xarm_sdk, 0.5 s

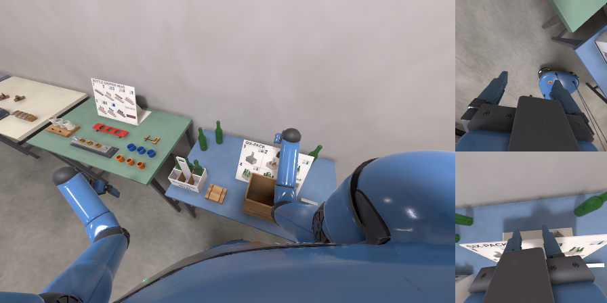R 561 -475 315, 50 -29 -81, -50 -86 0, 44. L 520 481 253, 0 0 -100, 0 -100 0, 94. Base. Head -16 54. Camera 101 -21 988, 57 -17 -80, -28 -96 0
right.set_servo_cartesian([561.2, -474.9, 314.8, -180.0, -35.6, -30.2])
right.set_gripper_position(401)
left.set_servo_cartesian([520.4, 480.6, 253.1, 180.0, 0.0, 0.0])
left.set_gripper_position(850)
base.move(0.0, 0.0, 0.0)
head.move(-16.3, 53.6)

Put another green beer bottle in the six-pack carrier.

right.set_servo_cartesian([538.4, -598.6, 290.2, -179.8, -33.1, -32.4])
left.set_servo_cartesian([520.4, 480.7, 253.0, 180.0, 0.0, 0.0])
base.move(0.0, 0.2, 0.0)
